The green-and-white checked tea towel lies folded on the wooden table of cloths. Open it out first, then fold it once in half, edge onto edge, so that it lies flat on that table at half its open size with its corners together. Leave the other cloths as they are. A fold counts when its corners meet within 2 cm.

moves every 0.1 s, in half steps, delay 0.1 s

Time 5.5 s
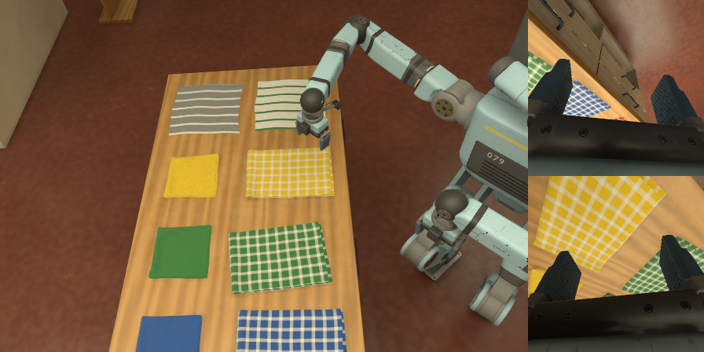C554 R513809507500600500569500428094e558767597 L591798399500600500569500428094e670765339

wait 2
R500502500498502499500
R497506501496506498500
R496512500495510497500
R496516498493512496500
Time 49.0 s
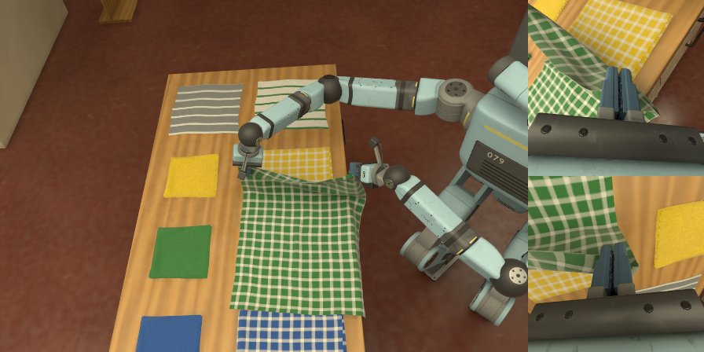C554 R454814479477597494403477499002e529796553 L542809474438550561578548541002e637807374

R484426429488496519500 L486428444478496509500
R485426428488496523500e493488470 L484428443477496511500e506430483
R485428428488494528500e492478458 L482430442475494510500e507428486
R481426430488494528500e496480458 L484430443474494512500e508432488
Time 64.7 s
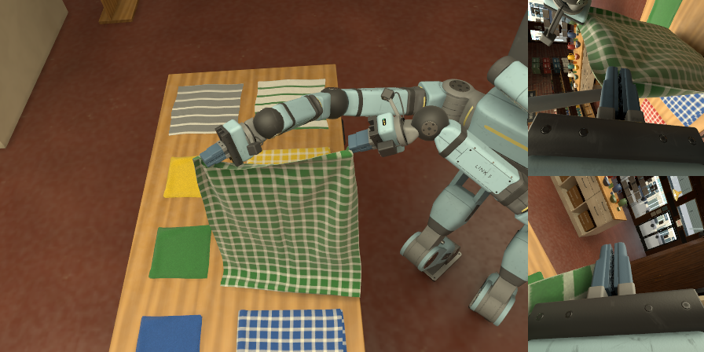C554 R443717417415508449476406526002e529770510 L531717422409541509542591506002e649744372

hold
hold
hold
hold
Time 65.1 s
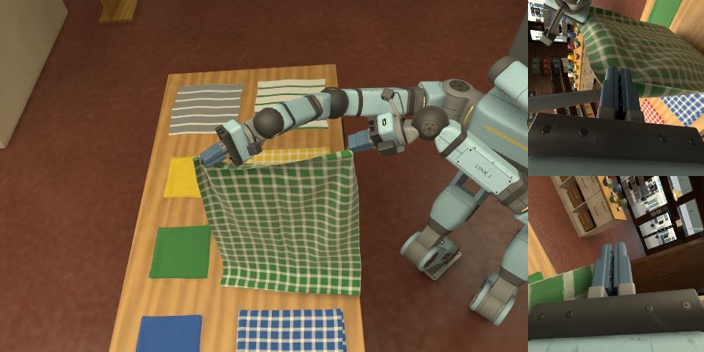C554 R443717417415508449476406526002e529770510 L531717422409541509542591506002e649744372

hold
hold
hold
hold
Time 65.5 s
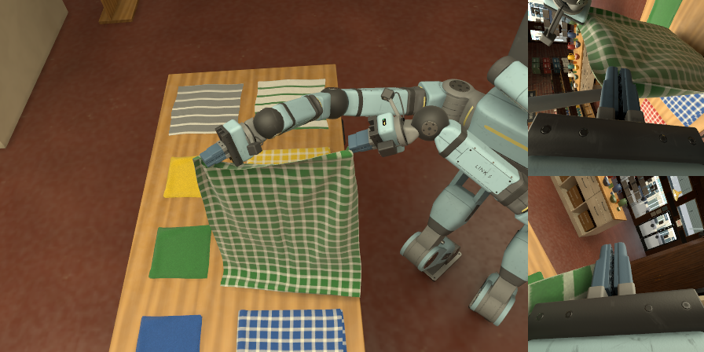C554 R443717417415508449476406526002e529770510 L531717422409541509541591506002e649744372

hold
hold
R498506513507502495500 L500502513505502503500
R496512525513506488500 L500504527512506504500
R496516534514508485500 L500506536513506504500
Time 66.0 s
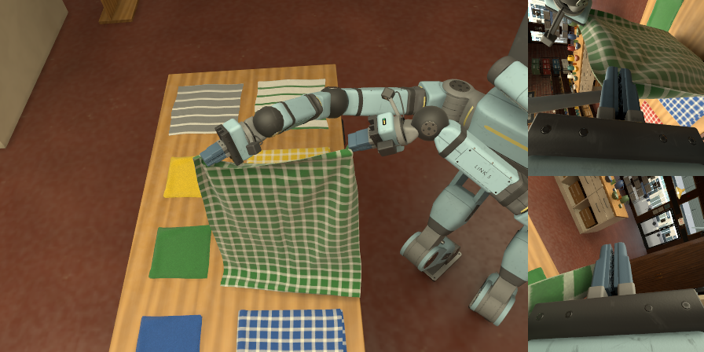C554 R443718419414512450474406523002e528769511 L531718424409540512541591508002e649744372

R497520537514508485500 L498508539515508505500
R497522541514508485500 L499510542516508504500
R496524545514508485500 L499512547517508502500e493512505
R497526550515510483500e500492527 L500516554519510503500
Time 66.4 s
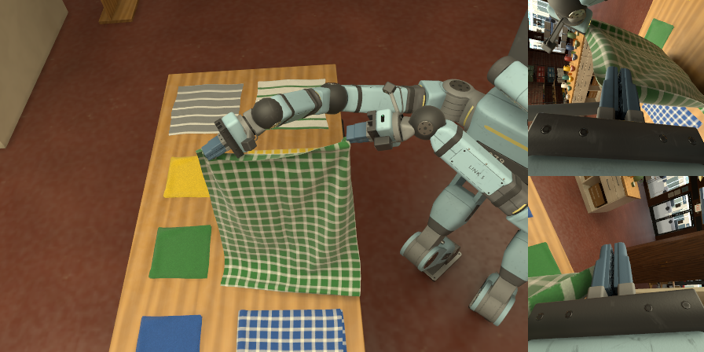C554 R442723427414527458464408515002e528768514 L531720433409535521539591517002e647748373

R498528557515510483500 L501518556519510503500
R498532562513508482500 L502522559518510500500
R499536564512508484500 L502528564519510498500
R497536568512508486500 L499530564519510498500
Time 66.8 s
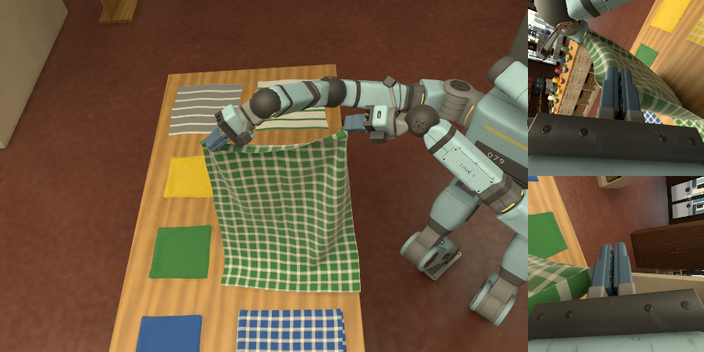C554 R442730440415542467453412508002e528768521 L531724446411531533540588527002e643752375

R498536566511506487500 L500532563517512497500
R499536564508506488500 L502534564515510496500
R499536564508506488500e502510550 L503536562515510496500
R499540564509506487500 L503540562515510496500e482528518
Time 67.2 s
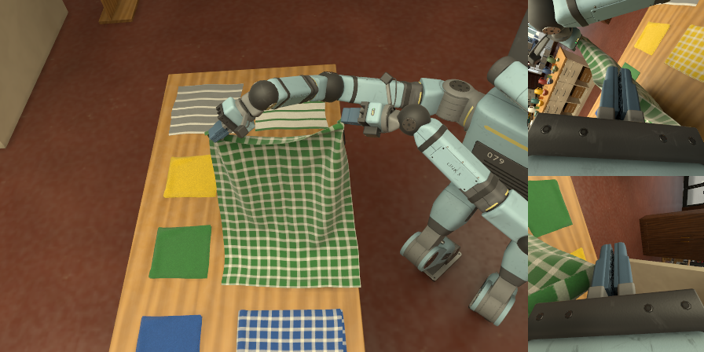C554 R442738455418552475446416504002e527772531 L531731460414528544544583535002e639759378

R500542563508506484500 L502544559514510494500e480528521
R501544556509506482500 L500546558514508494500e482530522
R500546554509506482500 L500550554513508491500
R502546550509506482500 L504552551512508490500
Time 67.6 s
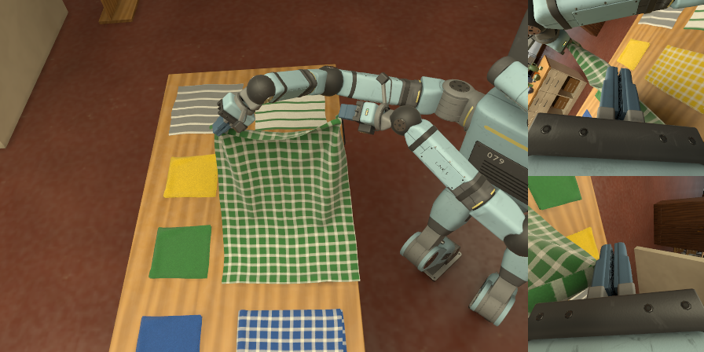C554 R442747468424563482436423501002e528774541 L531741474419526552551576540002e635766383

R503546548509506482500 L505552547512508490500
R505546540507504481500 L506554546511508487500
R505544536507504481500 L505552540508508488500e490530515
R505538530505504485500 L504546533507506490500e491526513
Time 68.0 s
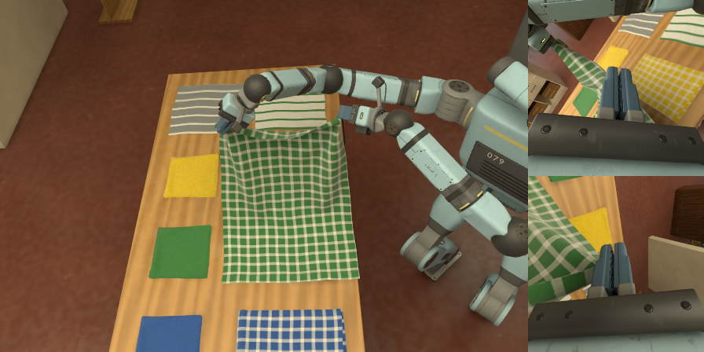C554 R443758479433573489426433500002e529778547 L532753484425528559560568543002e631775387

R504530524504504487500 L504538524506504492500e493522510
R503516513 L503522513503502495500
L503506504
hold
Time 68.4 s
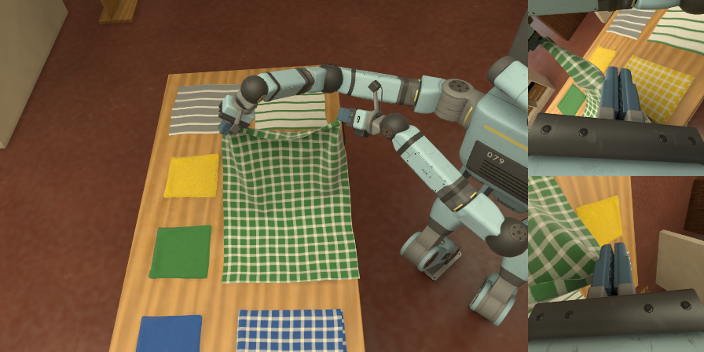C554 R443763483439579492421438500002e529779550 L533760488428530562564564543002e630779390

hold
hold
hold
hold
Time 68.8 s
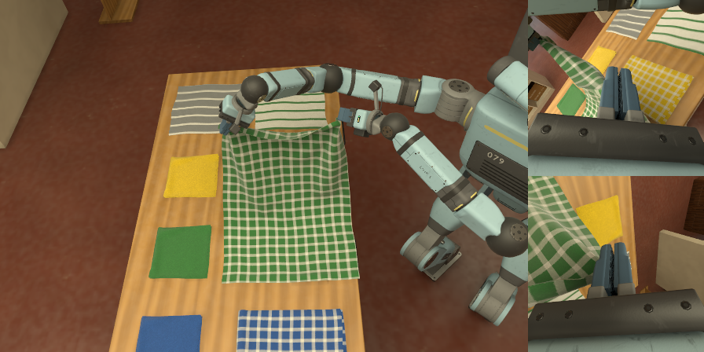C554 R443763483439579493421438500002e529779550 L533760489428530562564564543002e630779390

hold
hold
hold
hold
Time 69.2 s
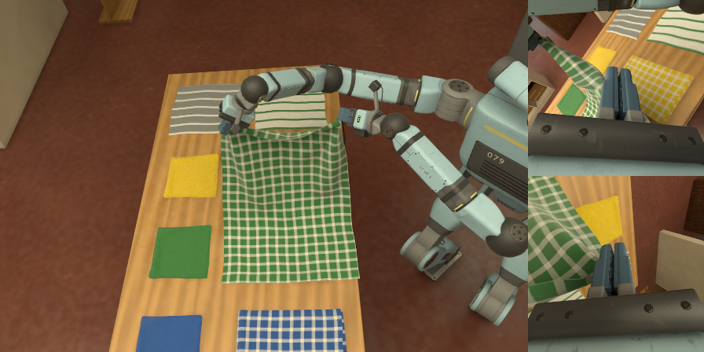C554 R444763483439579492421438500002e529779550 L533760489428530562564564543002e630779390

hold
hold
R500502500
R500510500e500508500 L500510500e500512500
R500524500e500522500 L500524500e500526500
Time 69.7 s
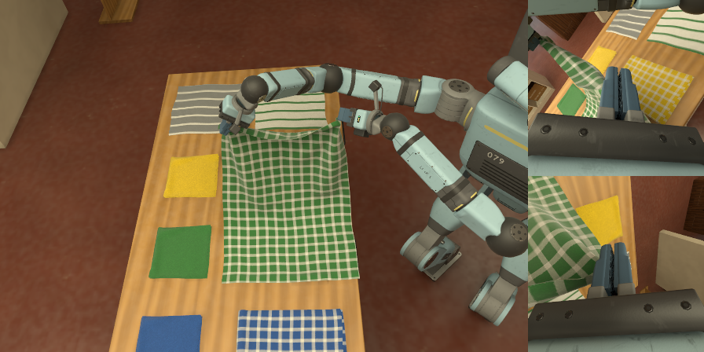C554 R444763483439579492421438500002e529779550 L533760489428530562564564543002e630779390

R500538500e500534500 L500538500e500538500
R500548500e499544502 L498548499e501546498
R499550502e499546502 L498550499e501546498
R499546502e500542500 L500546500e500544500
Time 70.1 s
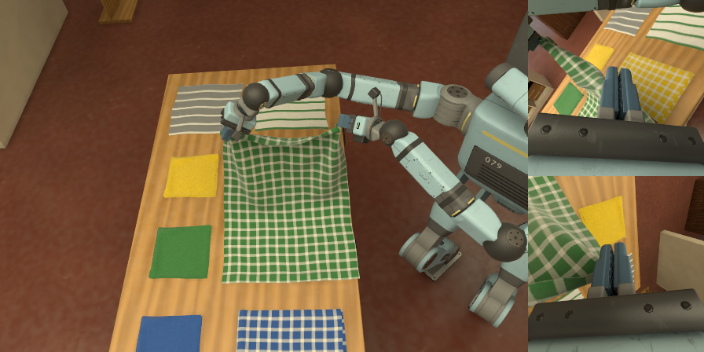C554 R444771483439579493421438500002e529787550 L533768488428530562564564543002e630787389

R500542500e501542498 L502542501e500544500
R500542500e499542497 L500542500e500544500
R500542500e499542497 L500542500e500542500
R500542500e499542497 L500542500e500542500
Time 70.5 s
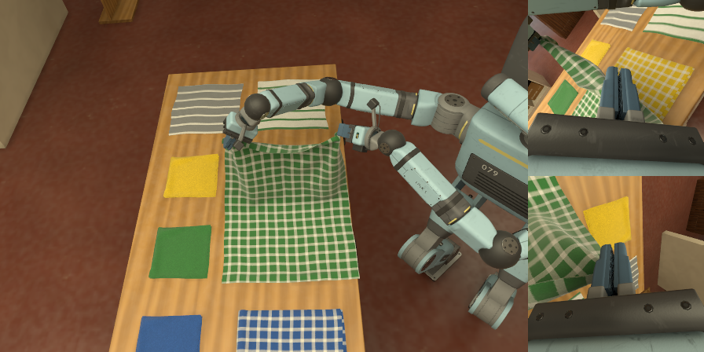C554 R444781483438578492421438500002e529796550 L533778488428530562564564543002e630797389

R500534500e500538496 L500534500e499538502
R500520500e500526496 L500520500e501526503
Le499510502
hold
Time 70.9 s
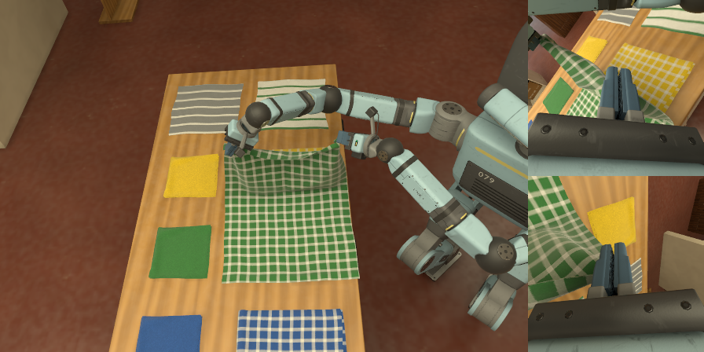C554 R443789483439579493421438500002e529804550 L533786488428530562564563543002e630805390

hold
hold
hold
hold
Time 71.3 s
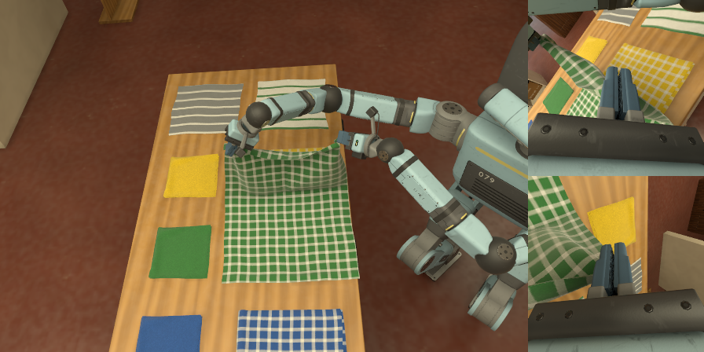C554 R443789483439578492421438500002e529804550 L533786489428530562564564543002e630805390

hold
hold
hold
R503504481496502494500 L502506479499504493500
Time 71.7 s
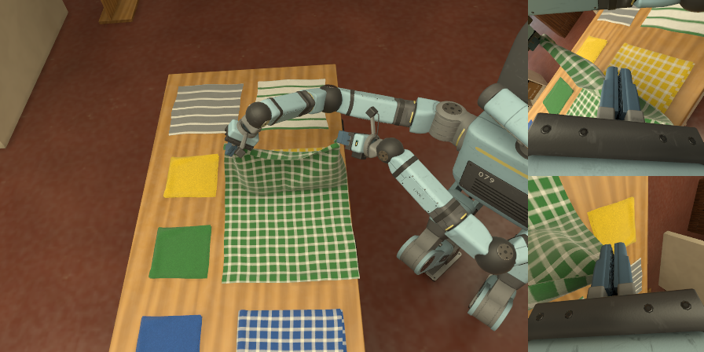C554 R443789483439579492421438500002e529804550 L533786488428530562564564543002e630805390

R505508462492502489500 L505512453496508487500
R505516445491502487500 L504518433494510481500
R505520440488502483500 L503524430493510479500
R504526437484502483500 L506528429491510478500
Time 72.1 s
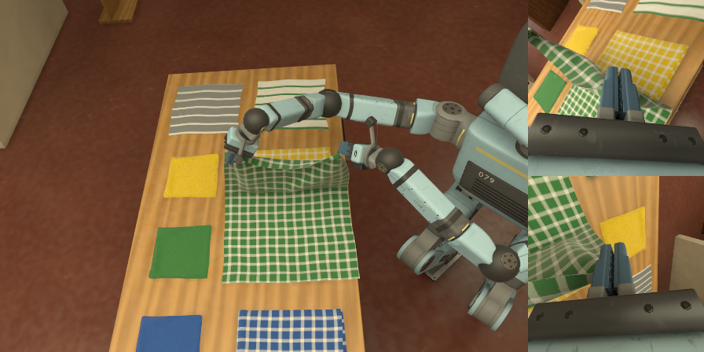C554 R444791473445583489416445505002e528804544 L534789478435540565573557537002e631807385

R503530436482500482500 L505534427491510478500e514508467
R502534434481500484500 L503538426493512479500
R502538434479502483500 L503542428495512479500
R500546437477500484500 L501550431494510481500
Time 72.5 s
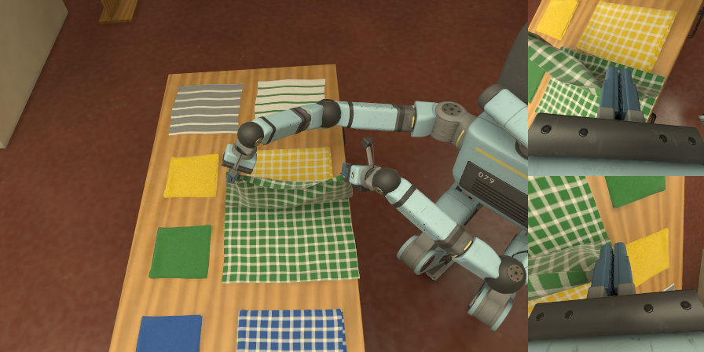C554 R445798459457587477410458512002e526806534 L535797461449553567584547528002e634810378

R499550439476500486500 L503556436495510484500
R499556444476500486500 L501558440494508486500
R500558442473500487500 L502560443494508486500
R498560445473500487500 L501562445496508485500
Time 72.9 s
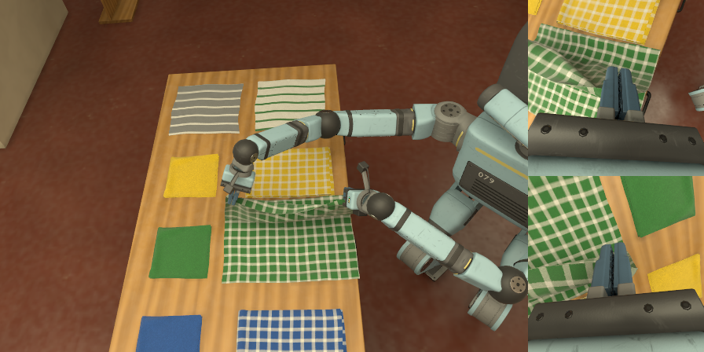C554 R445810445467586461406472519002e525812527 L535809447460562568591537520002e636816373

R499562444475500488500e500536482 L501564445497510483500
R500564442478500487500e503532481 L502564447497510483500
R498562445479502488500 L503564450498510481500
R498558445481502488500 L501560453501512480500
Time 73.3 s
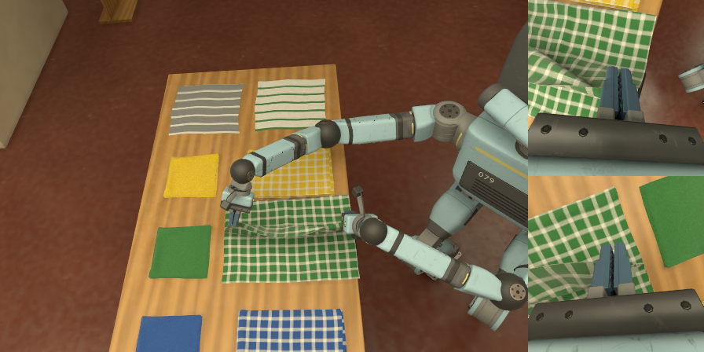C554 R445824433475580446404486523002e525820522 L536823435473567569596526512002e637822371

R499556448484502488500 L499558457502512483500
R499556453485502490500 L501556462504510484500
R498554454487502491500 L502554465504508484500e496508509
R499552457489500495500 L500552469503508486500
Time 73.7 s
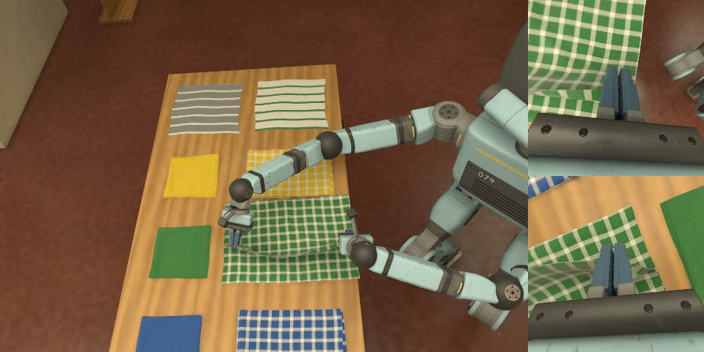C554 R444837422481575436403497526002e526827515 L536836426489568573599512504002e637827373

R500550460492500498500 L500550473501506489500
R500546464494500499500 L501550480500504491500
R501544467496500500500 L502546483502504492500
R498540472497500501500 L501542485501502494500
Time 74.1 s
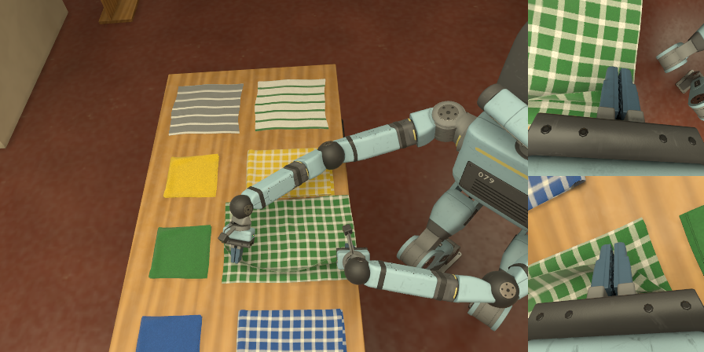C554 R444847413483571432403501525002e528832508 L536847420497568574600504500002e636830376

R499536475497500501500 L502538487500502496500
R500530478 L503532490502502496500
R500526482499500502500 L500528491
R500516491 L500516496499500497500
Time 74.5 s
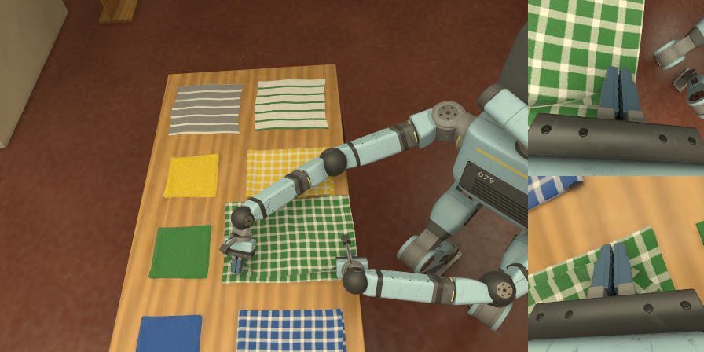C554 R444855407482570431403500525002e530835502 L536855418501566575600500499002e635833377

L500504500
hold
hold
hold
hold
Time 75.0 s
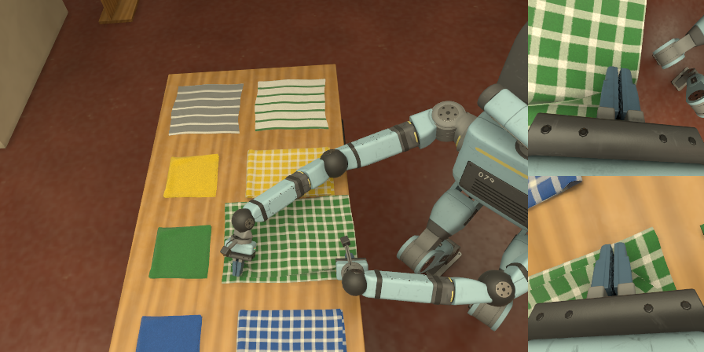C554 R444856407482570431403500525002e530836501 L536857417501567574600500499002e635834378

hold
R499500497498500499517 L500498500502500501518
L503496499
R501500498 L503498499499500502500
R500496500 L500496496
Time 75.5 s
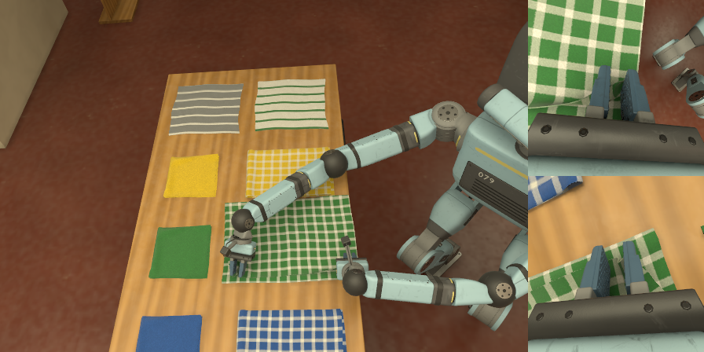C554 R444856406482569430403500525019e530836500 L536856417501567575600500499020e636834377

R499494502 L498488490
R500492500 L501482480
R498486499 L505480467
R498482499 L508478457
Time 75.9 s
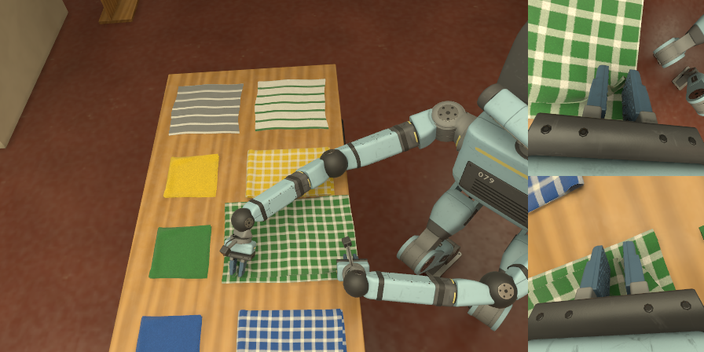C554 R444855407482569430403500525019e530836501 L537853414500567574600501499020e636833376

R498486499 L505480467
R497490501 L501484485
R499494502 L499490497
hold
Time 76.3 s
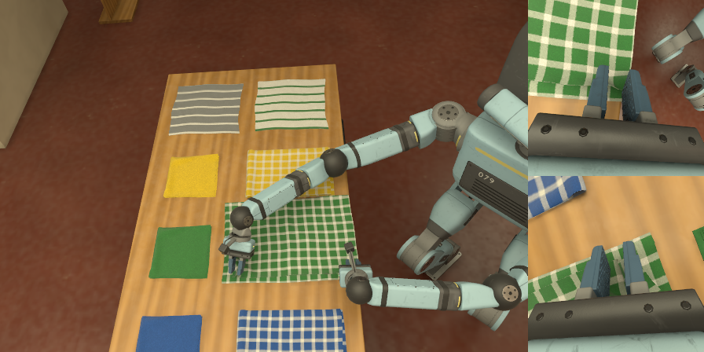C554 R443852406482569430403500525019e530834500 L537849408500567574600501499020e637830374

hold
hold
R500502500500502500494 L498508504501500498500
R500506500 L499516506
R500510500500502500500 L498520508
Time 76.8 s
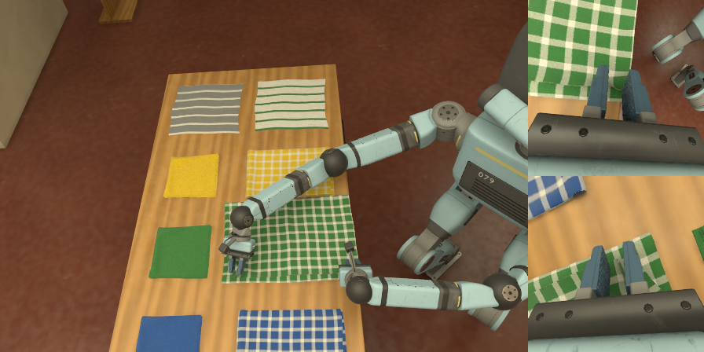C554 R444852407482569430403500526019e530834500 L537850409501567575600500499020e636830374

R500512500 L496520507
R500514500 L499520506
R500516500 L500520504
R500516500e500502504 L499518502e501502498
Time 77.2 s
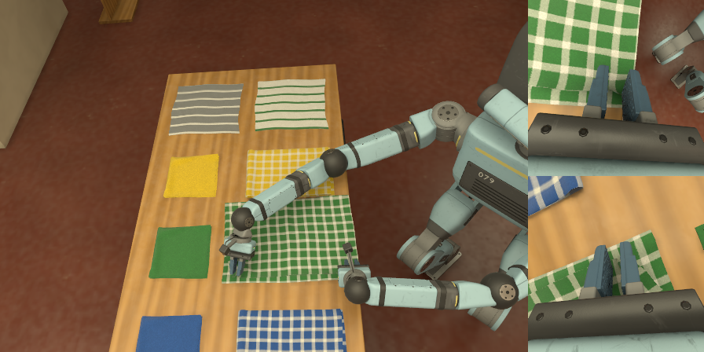C554 R443854407481569430404500527013e530835501 L537854410501567575600500499020e636833375

R500514500 L499516502
R500510500 L500510500
R501508498 L500508500
R500506500
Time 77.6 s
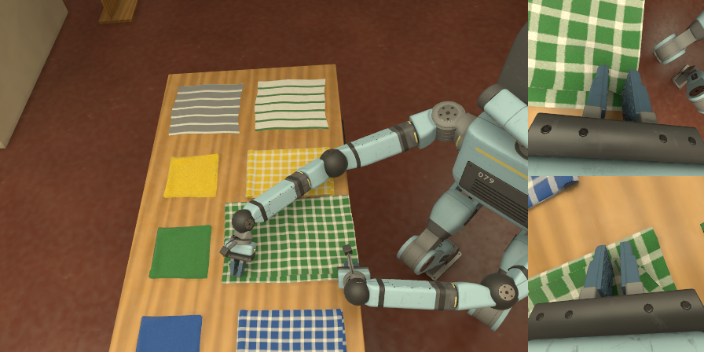C554 R443857407481569430404500527013e530836501 L537857411501567575600500499020e636833375

L500502500
hold
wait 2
R500502500 L500502500
R500504500 L500504500
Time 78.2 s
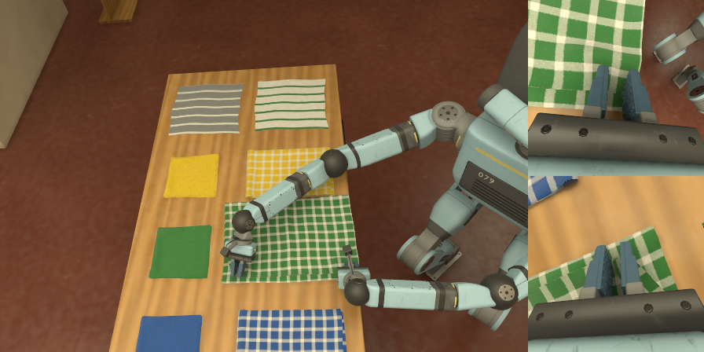C554 R444858407481569430404500527013e530836501 L537858410501567575600500499020e636834375

L500506500
L500506500
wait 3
R498504499500500500537
R496506498 L498506499498500499500
R495506497
R490506497
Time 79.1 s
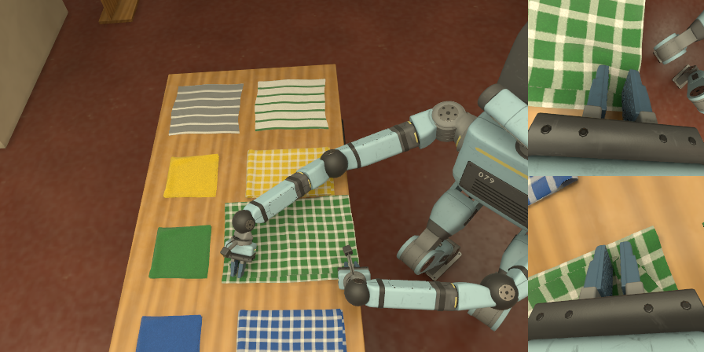C554 R443858407481569430404500527017e530837501 L537858410501567574600500499020e636834376

R487504498499502502500
R486504497499504502500
R483506498498504499500
R483506498498504499500 L498508499
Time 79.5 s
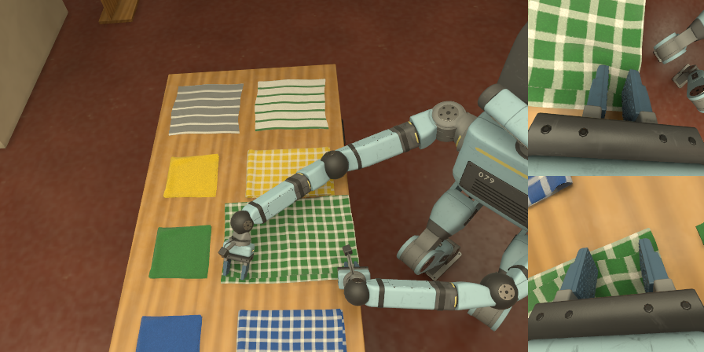C554 R441858406479568430404499528050e530835498 L537858411501567574600500499020e636834376

R483506498499504502500
R483506498499504502500
R487506498498504499497 L498506499
R492506498500502500509
